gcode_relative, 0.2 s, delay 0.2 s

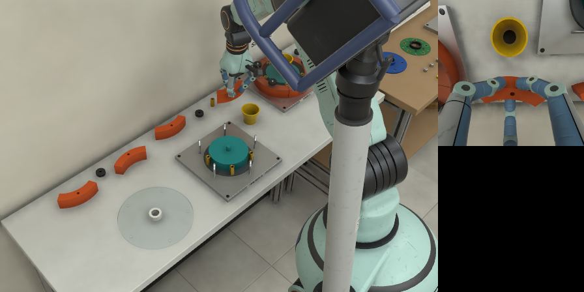R 482 -238 921, 0 0 -100, 65 76 0, 23, tips 0 -17 145, 14 9 144, -22 11 147. Base. Camera -211 755 1932, 42 -55 -72, -79 -61 1

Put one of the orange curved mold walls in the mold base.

G91 G1 X-19.0 Y17.8 Z9.1 A-0.2 B-0.8 C0.3 S7.8
